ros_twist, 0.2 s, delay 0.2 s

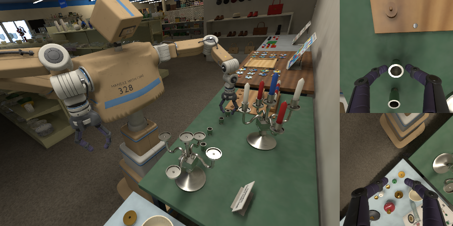R 288 -325 262, 0 0 -100, 62 78 0, 36, tips 0 -27 146, 0 26 146. L 390 457 26, 0 0 -100, 99 17 0, 39, tips 0 28 146, 0 -28 147. Base. Camera 803 -426 637, -63 57 -53, 72 69 -12

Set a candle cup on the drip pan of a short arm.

right_twist: {linear: {x: 0.000, y: 0.000, z: 0.000}, angular: {x: 0.00, y: 0.00, z: 0.00}}
right_gripper: {position: 0.036}
right_thumb: {thumb_x: 0.000, thumb_y: 0.000, thumb_z: 0.000}
right_index: {index_x: 0.000, index_y: 0.000, index_z: 0.000}
left_twist: {linear: {x: 0.000, y: -0.002, z: 0.000}, angular: {x: 0.00, y: 0.00, z: 0.00}}
left_gripper: {position: 0.026}
left_thumb: {thumb_x: 0.000, thumb_y: 0.000, thumb_z: 0.000}
left_index: {index_x: 0.000, index_y: 0.000, index_z: 0.000}
cmd_vel: {linear: {x: 0.000, y: 0.000}, angular: {z: 0.00}}
